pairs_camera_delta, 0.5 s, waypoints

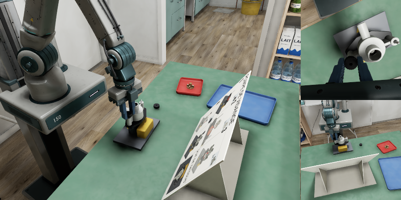R -79 47 859, 4 81 59, 70 -44 56, 26. Camera 674, -4 -81 -59

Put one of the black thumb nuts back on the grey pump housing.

position x=+1 y=+1 z=+2 rotation rx=+2.6 ry=+49.2 rz=+35.6 grip=-25
